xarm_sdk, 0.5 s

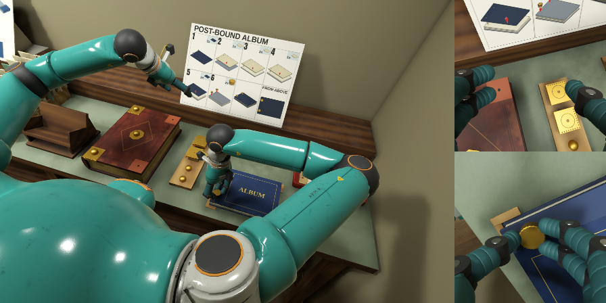R 355 -138 43, 1 0 -100, 92 -39 1, 15, tips 0 -17 146, 12 16 147, -12 15 146. L 561 70 243, 59 -18 -79, -30 -95 0, 66, tips 0 42 145, 12 -41 147, -12 -41 146. Base. Camera -59 -245 676, 68 14 -72, 28 -96 7
right.set_servo_cartesian([354.9, -137.7, 42.9, 179.3, -0.2, 67.3])
right.set_gripper_position(100)
right.move_thumb(0.0, -16.7, 145.5)
right.move_index(11.5, 15.8, 146.8)
right.move_middle(-11.5, 14.9, 146.1)
left.set_servo_cartesian([560.6, 70.5, 242.9, -179.8, -38.1, -17.6])
left.set_gripper_position(442)
left.move_thumb(0.0, 41.9, 145.2)
left.move_index(11.5, -40.7, 146.7)
left.move_middle(-11.5, -40.7, 146.4)
base.move(0.0, 0.0, 0.0)

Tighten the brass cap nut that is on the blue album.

right.set_servo_cartesian([355.8, -138.2, 42.8, 179.8, -0.4, 9.2])
right.set_gripper_position(4)
right.move_thumb(0.0, -0.8, 138.6)
right.move_index(11.5, 2.2, 141.7)
right.move_middle(-11.5, 4.4, 142.1)
left.set_servo_cartesian([560.5, 70.6, 243.0, -179.8, -38.1, -17.6])
left.set_gripper_position(446)
left.move_thumb(0.0, 42.2, 145.2)
left.move_index(11.5, -41.1, 146.7)
left.move_middle(-11.5, -41.1, 146.4)
base.move(-0.1, 0.0, 0.0)
